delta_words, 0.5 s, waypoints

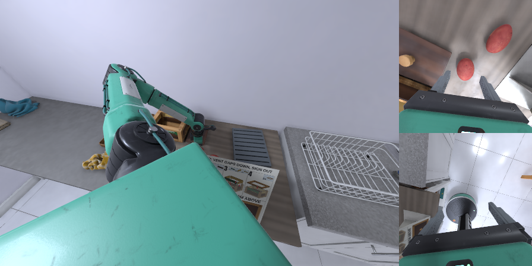R 494 459 -161, 0 100 0, 21 0 -98, 110. L -10 682 500, 0 100 0, 5 0 -100, 72. Base. Head 58 48. Camera 751, 0 75 67, 100 0 0

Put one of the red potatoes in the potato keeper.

R right 0 L left 1 down 46 ccw 4 B500500500 E499500
